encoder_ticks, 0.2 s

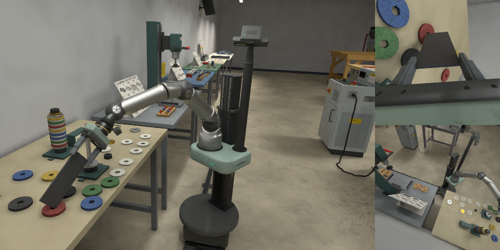R joints -13 46 -20 61 47 29 49, 862 75 154, 77 19 -61, 59 15 79, 76. Torso joints 355. Base. Camera 1186 977 601, -66 -68 -33, -73 69 3
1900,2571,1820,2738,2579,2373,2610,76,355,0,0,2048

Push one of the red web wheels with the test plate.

1895,2514,1851,2837,2600,2320,2560,65,357,0,0,2048
